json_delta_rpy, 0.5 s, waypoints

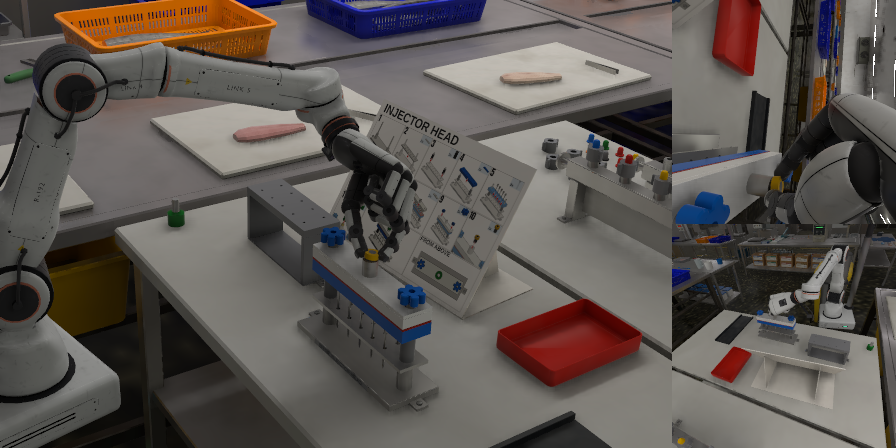R 487 -403 1058, -61 -44 -67, 57 -82 2, 4, tips 21 49 175, 23 85 178, 10 65 89, -14 61 80, -32 59 72. Base. Camera -519 -1332 1811, 62 63 -46, 72 -69 4

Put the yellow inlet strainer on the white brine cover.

{"arm": {"position": {"x": -2.1, "y": -0.8, "z": -5.2}, "rotation": {"roll": 0.4, "pitch": -0.2, "yaw": 0.1}, "grip": 0.00, "thumb": {"thumb_x": 1.4, "thumb_y": 9.1, "thumb_z": -2.7}, "index": {"index_x": 2.0, "index_y": -12.6, "index_z": -4.3}, "middle": {"middle_x": -0.6, "middle_y": -0.2, "middle_z": -0.5}, "ring": {"ring_x": -0.4, "ring_y": -0.4, "ring_z": 0.2}, "little": {"little_x": 1.9, "little_y": 0.1, "little_z": 0.6}}, "base": {"forward": 0.1, "left": 0.7, "turn_left": 0.0}}
